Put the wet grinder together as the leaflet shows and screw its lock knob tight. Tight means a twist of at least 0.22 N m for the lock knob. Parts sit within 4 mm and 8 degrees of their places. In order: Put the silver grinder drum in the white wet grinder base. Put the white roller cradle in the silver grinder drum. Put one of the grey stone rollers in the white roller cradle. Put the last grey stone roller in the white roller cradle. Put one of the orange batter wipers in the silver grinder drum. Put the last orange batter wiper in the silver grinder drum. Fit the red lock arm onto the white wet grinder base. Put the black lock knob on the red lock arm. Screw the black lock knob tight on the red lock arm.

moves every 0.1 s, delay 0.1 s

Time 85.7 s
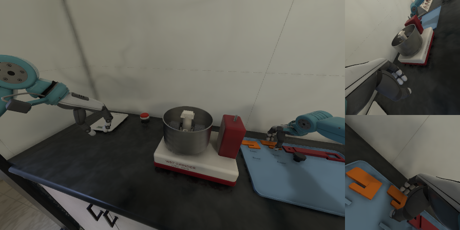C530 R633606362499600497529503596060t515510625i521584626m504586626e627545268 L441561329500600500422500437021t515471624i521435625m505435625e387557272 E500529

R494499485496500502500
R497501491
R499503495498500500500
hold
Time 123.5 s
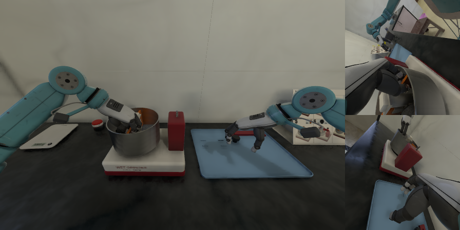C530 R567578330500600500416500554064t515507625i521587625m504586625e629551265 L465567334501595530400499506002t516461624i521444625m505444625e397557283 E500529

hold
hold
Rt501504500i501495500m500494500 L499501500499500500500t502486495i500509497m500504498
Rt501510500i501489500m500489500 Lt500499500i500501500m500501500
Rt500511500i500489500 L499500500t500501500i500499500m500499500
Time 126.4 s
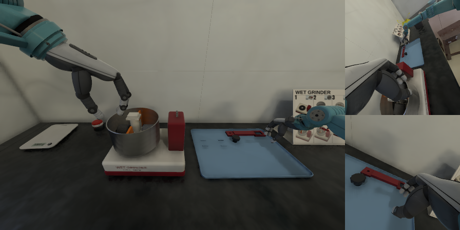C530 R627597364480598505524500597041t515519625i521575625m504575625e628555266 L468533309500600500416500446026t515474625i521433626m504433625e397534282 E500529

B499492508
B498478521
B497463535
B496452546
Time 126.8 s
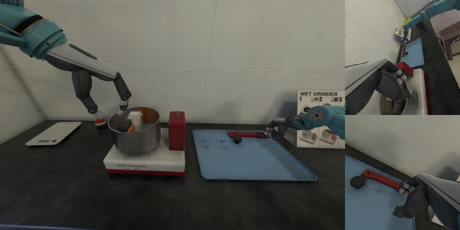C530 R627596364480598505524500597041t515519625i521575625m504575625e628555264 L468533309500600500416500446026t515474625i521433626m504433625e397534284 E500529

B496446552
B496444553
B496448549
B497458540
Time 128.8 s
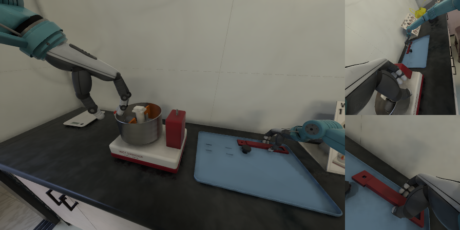C530 R628610362480598505525500597041t515519625i521575625m504574625e629559264 L468533309500600500416500446026t515474625i521433626m504433625e397534282 E500529

hold
Rm500501501
hold
Rm499502501
Rt500504500i500497500m499499501 Lt500502500i500497500m500497500
Rt500506500i500495500m499496501 Lt500508500i500492500m500492500
R501502499i500495500 Lt500513500i500487500m500487500
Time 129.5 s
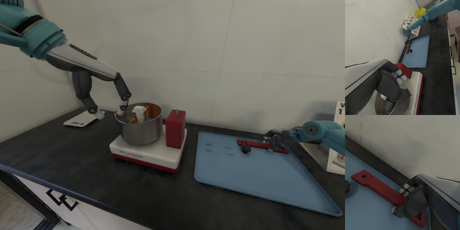C530 R628610363480598506525499597040t515519625i521575625m504574625e629560264 L468533309500600500416500446027t515474625i521432626m504432625e398534282 E500529

R501502499t500505500i500495500m500495500 Li500489500
Rt500505500i500495500m500495500 Lt500507500
Rt500500499i500495500m500495500
R500501499t500504499i500497500m500499500 L501500500
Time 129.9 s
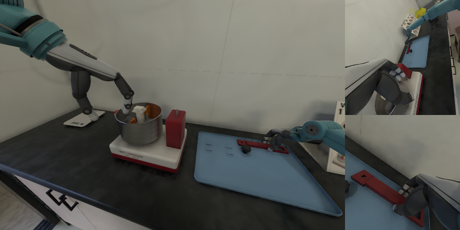C530 R628610362480598506525499597030t515525625i521569626m504569625e629560264 L468533309500600500416500446052t515486625i521420626m504420625e398534282 E500529

R499493499t501514497i499493498m500497499 L508504499501503500500
R497483500499498500500t502524493i499488496m500495498 L517509497503507499500
R485471503499491499500t502525492i499486495m500493497 L531515495506513499500
R471465503499484498500t502521494i500486496 L544521494508518498500
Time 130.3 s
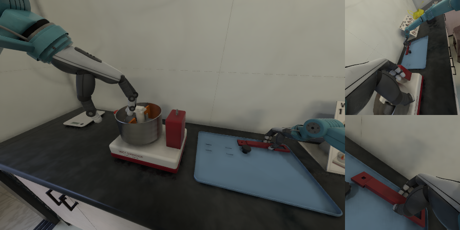C530 R628607362480598505524500597027t515526624i521568626m504568625e629558264 L471535309501600502413501450053t515487625i521419626m504419625e399535283 E500529

R458465497499479497500t502522493i500484495m501492497 L554526492510522498500
R450470487499475496500t502523493e501489501 L558528491510524498500
R446476476499474496500e505490494 L560527492511525497500
R445482468499474496500 L561526493511525497500
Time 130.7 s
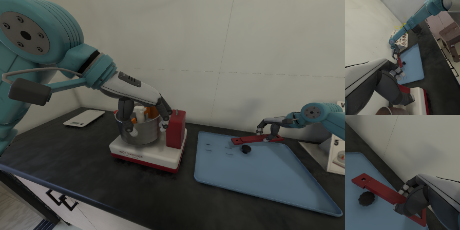C530 R611593360485599498495501600026t515527624i522568625m504568625e629554266 L493545307505599514403508479053t515487625i521419626m504419625e410542291 E500529

R444486465499475496500 L560526493511524497500
R444487465500475497500 L559525493511524497500
R443486465500474497500 L554524494510523497500
R442486465499474497500 L549523496509520498500e536512505
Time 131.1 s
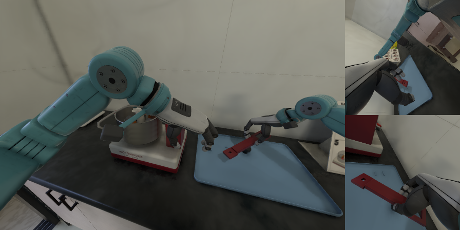C530 R588586346493600494459503591026t515527624i522568625m505568625e631552263 L519556304516595526402512517053t515487625i521419626m504419625e427549298 E500529

R444485466499475496500 L541519498508516498500
R447484466499475496500 L532515499506513498500
R452484469499477497500e490493517 L520510500504508499500
R458486474500480498500e488492517 L511507500502505499500
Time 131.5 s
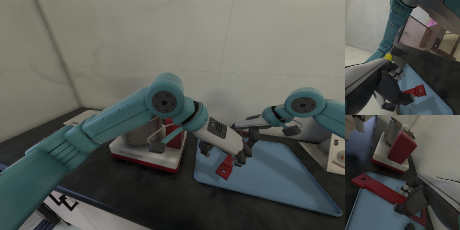C530 R565580331502600493429507570026t515527624i522568625m505568625e628551267 L537564303525591531410511542053t515487625i521419626m504419625e441554300 E500529

R466490479500484498500
R473493482499487498500
R482497488499491499500 L500501501
R490498494500495500500
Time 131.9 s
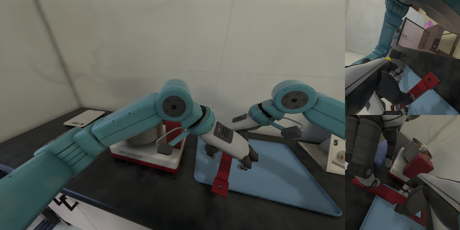C530 R551576321508600494414510550026t515527624i522568625m505568625e623549274 L540566303528591532412510546053t515487625i521419626m504419625e443555300 E500529

R496499497500498500500
L500499499
hold
hold
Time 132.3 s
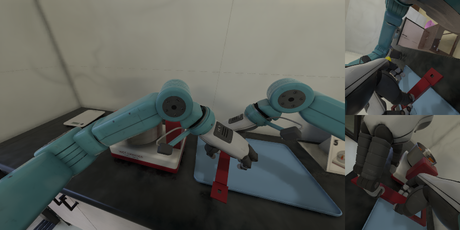C530 R548575319509599495412510546026t515527624i522568625m505568625e622549275 L540566303527591532412511546053t515487625i521419626m504419625e443555300 E500529

L502513503504499497500t500497500i500503500m500502500
L504525505507499493500t500494499m500501500
L505526506506499494500t500498500i500502500m500502500
L505520507504499497500
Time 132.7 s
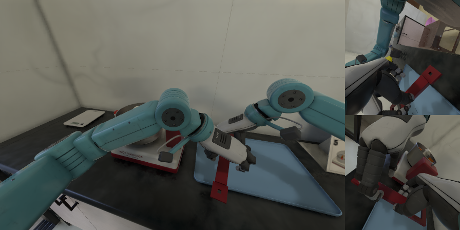C530 R548575320508599494412510546026t515527624i522568625m505568625e622549275 L541571305531588537412512546049t515485625i521421626m504420625e441560299 E500529

L506515506
L504511505
L502508503
L502505502
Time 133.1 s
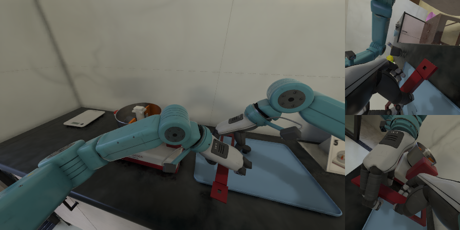C530 R548575320508599494412510546026t515527624i522568625m505568625e622549275 L543578307533585540412513545048t515485625i521421626m504421625e441565298 E500529

hold
hold
hold
Lt500498500i500503500m500502500
Lt500495500i500505500m500505500
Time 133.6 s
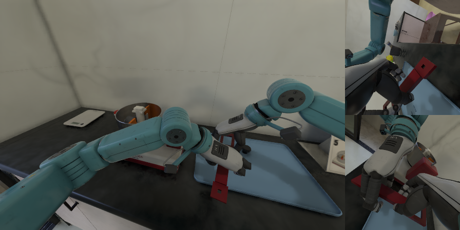C530 R548575320508599494412510546026t515527624i522568625m505568625e622549275 L544579308533585540412513546048t515485625i521422626m504421625e442566298 E500529

Li500505500
Lt500495500i500506500m500505500
Lt500496500i500506500m500505500
Lt500496500i500506500
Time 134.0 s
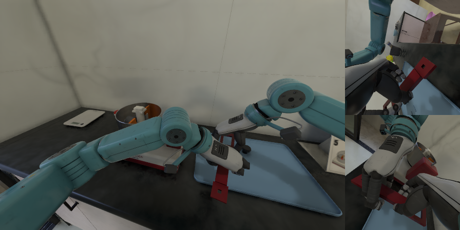C530 R548575320508599494412510546026t515527624i522568625m505568625e622549275 L544579308533585540412513546037t515480625i521428626m504427625e442565298 E500529

Lt500500499i500506500m500505501
Rt503524493i499484495 Lt500501500i500506500m500504501
Li500506500m500505500
Li500501499m500506499
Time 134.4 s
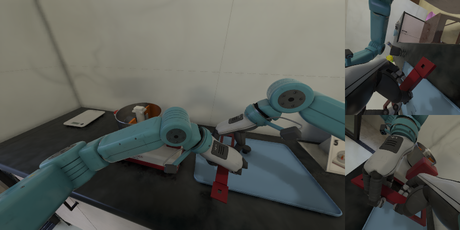C530 R548575320508599494412510546026t515527624i522568625m505568625e622549275 L544579308533585540412513545031t515480624i521435626m504433626e441565298 E500529

Lm500506500
Lm500505500
Lt501489498i500507499m500502499
Lt501480495i499512497m501504497
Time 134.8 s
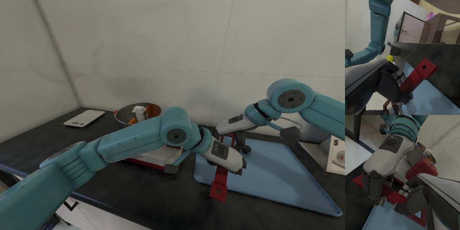C530 R548575320508599495412510546026t516527625i522568625m505568625e622549275 L544579308533585540412513546030t515481625i521435625m504437626e442565298 E500529

Lt502473493i499516495m501507496
hold
Li499516495m500509497
Rt502518495i499488497m500494499
R500499499t501506499i500496499m500498500
Rt500499500i500501500m500501500
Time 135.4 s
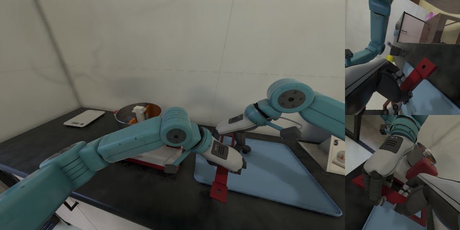C530 R548575320508599495412510546027t516527625i522568625m505568625e622549275 L544579308533585540412513546026t515478624i521437625m504436625e441566298 E500529

R501498499t500499500i500501500
R502498499t500498500i500502500m500502500
Rt500498500i500502500m500502500
R501497499t500493500i500505500m500506500
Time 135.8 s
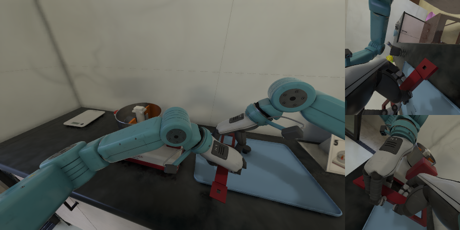C530 R549574319508599494412510546031t516525625i522570626m505570625e622548275 L544579308533585540412513546026t514478624i521437625m504436626e442566298 E500529

R500490499t500489500i500511500m500512500
R501481501500501500500i499511500m500511500
R507476512500507500500i499505500m500505500
R516475524501515501500m500499500
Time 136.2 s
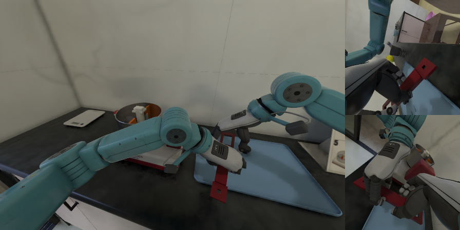C530 R549570319508599494412510547050t516515625i522580626m505581625e622547275 L544579308533585540412513546026t515478624i520437625m504437626e442566298 E500529

R526484534502521502500
R533494538502525502500 L500498500
R536502537502527501500 L496490503499495500500
R537506535503527501500e506498493 L492479507498488501500
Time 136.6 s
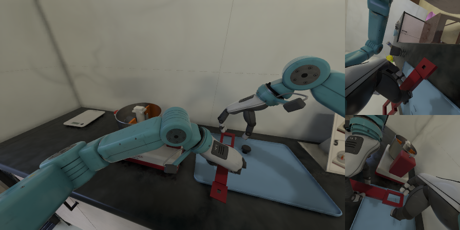C530 R559563332504600494428507569053t516513625i521581626m505580625e622544275 L544579308533585540412513545026t515478624i520437625m504437626e441565298 E500529

R540510531503527501500 L488468511497482501500
R543513527503527500500 L486460515496477502500
R543517524503527500500 L484456518495475502500
R540518521503525500500 L484455519495474502500
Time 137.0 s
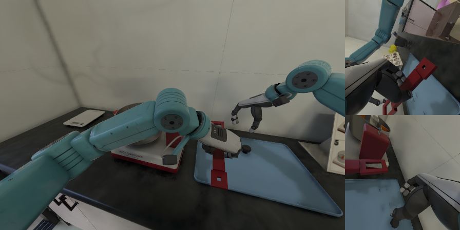C530 R575567346501600496461504592053t516513625i521581626m505580625e625544272 L539566313521588543403513522026t515478624i520437625m504437626e441556299 E500529

R534516518503521500500 L485456519496474502500
R527512514502516500500 L485457519496474502500
R519508509501511500500 L482461518495474502500
R512505505501506499500 L479466519495474502500e503464494
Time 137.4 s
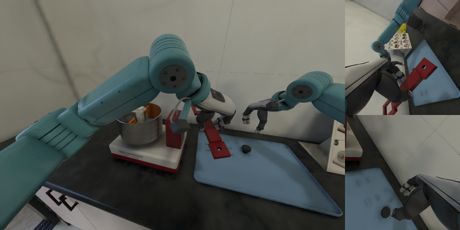C530 R590573354499600499491501600053t516513625i521581626m505580625e626547270 L531548321503591541402510483026t515478624i520437625m504437626e443540300 E500529

R506503502501503499500 L476476524496475501500
L472486529496475500500
L468495533496474500500
L465500534496474500500
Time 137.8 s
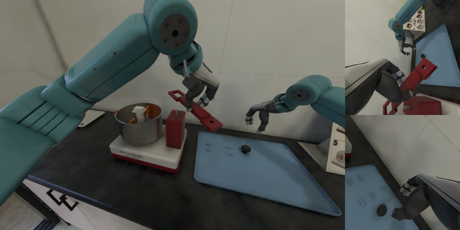C530 R593575355500600500498500600053t516513625i521581626m505580625e627547269 L520538330487594532415506448026t515478624i520437625m504437626e443530298 E500529

R500499500 L465505534496474499500
L466510535496475498500
L469515535496476498500
L471516532497477498500
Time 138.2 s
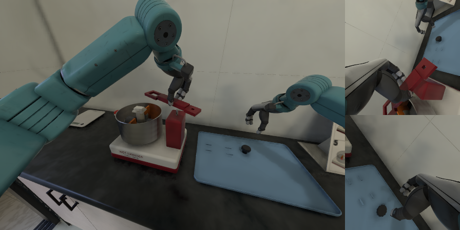C530 R593575355500600500497500600053t516513625i521581626m505580625e627547269 L505540344479596519441503419026t515478624i520437625m504437626e440529298 E500529

L475513526498480498500
L480510520498484498500
L487507513499490499500
L493504508499494500500
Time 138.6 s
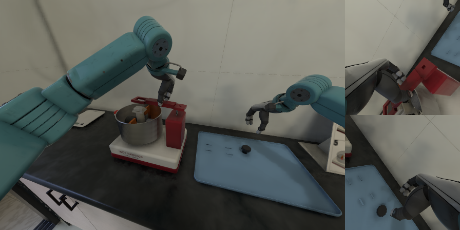C530 R593575355500600500497500600053t516513625i521581626m505580625e627547269 L494545355479597508468500405026t515478624i520437625m504437626e439531298 E500529

L496502504500497500500i500517494
L499500501
hold
hold
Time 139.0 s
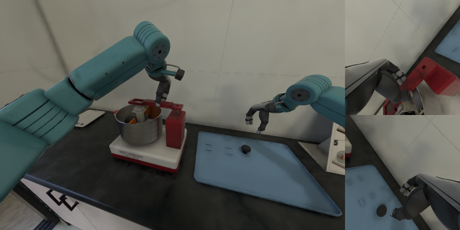C530 R593575355500600500497500600053t516513625i521581626m505580625e627547269 L492547358479598506473500404026t515479624i521438625m504437626e439531298 E500529

L501502501501500500500
L500504503502500499500
L500505503
L500503502501500500500
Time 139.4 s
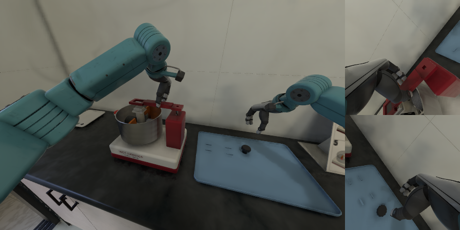C530 R593575355500600500497500600053t516513625i521581626m505580625e627547269 L492548358479598507473501404026t515479624i521438625m504437626e439532298 E500529

L500501501501500500500
hold
hold
hold
